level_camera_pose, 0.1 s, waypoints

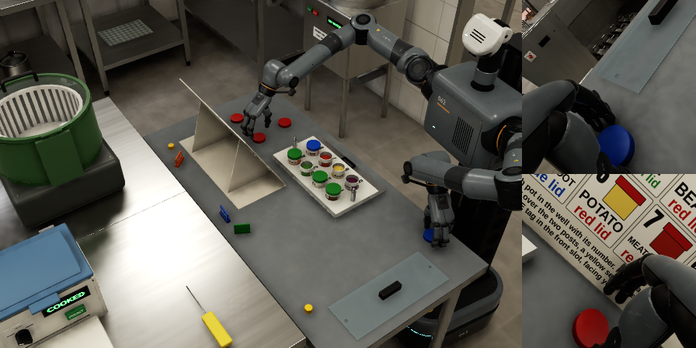R -48 1300 1625, 0 100 0, -76 0 -65, 66, tips 16 6 124, 27 88 125, 6 88 125, -13 40 67. L 482 1333 1138, -1 100 0, -18 0 98, 56, tips 17 -11 124, 27 -83 124, 6 -84 124, -13 -40 66. Base. Camera 1349, -2 68 73, 100 3 0
R488825656500600500424500435066t500500500i500500500m500500500r500500500 L620833534499600500482500598056t500500500i500500500m500500500r500500500 B500500500

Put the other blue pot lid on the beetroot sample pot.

Lt500501500m500501500 B499500500
